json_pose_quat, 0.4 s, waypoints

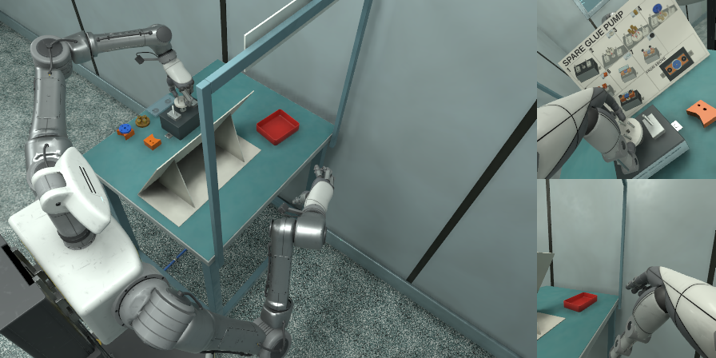R 644 -168 165, 34 63 -70, 89 2 45, 104, tips 9 -10 133, 25 112 135, 7 113 135, -11 113 131. L 626 410 118, 0 0 -100, -5 100 0, 28, tips 15 -20 123, 17 -80 123, 7 -48 68, -11 -46 60. Base. Camera -19 -591 1220, 45 39 -80, 70 -71 5
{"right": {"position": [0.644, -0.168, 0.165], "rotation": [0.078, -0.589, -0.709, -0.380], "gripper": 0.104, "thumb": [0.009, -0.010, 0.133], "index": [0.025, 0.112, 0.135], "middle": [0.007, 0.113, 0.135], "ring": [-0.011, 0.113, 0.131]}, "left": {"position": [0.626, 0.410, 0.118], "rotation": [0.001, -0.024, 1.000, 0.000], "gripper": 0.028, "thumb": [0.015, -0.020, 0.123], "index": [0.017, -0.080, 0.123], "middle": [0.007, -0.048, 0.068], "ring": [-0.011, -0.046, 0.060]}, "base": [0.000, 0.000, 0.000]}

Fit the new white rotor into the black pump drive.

{"left": {"position": [0.627, 0.410, 0.108], "gripper": 0.012, "thumb": [0.016, -0.036, 0.119], "index": [0.019, -0.065, 0.118], "ring": [-0.011, -0.047, 0.061]}}
